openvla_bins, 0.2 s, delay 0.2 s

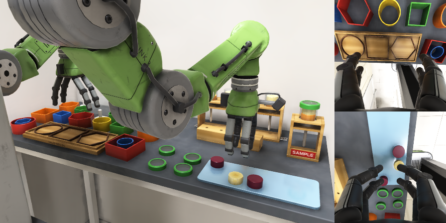R 182 89 671, 3 95 32, -45 30 -84, 30, tips 19 -23 147, 18 23 147, -18 23 147, -18 -23 147. L -303 -28 891, 3 95 32, 90 12 -42, 126, tips 18 74 147, 18 -74 147, -18 -74 147, -18 74 147. Base. Camera 387, -2 -95 -31

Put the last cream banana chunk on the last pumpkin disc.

128 128 128 128 128 128 62 128 128 128 128 128 128 128 128 128 128 128 128 128 128 129 128 128 128 255 128 128 128 128 128 128 128 128 128 128 128 128 129 128 128
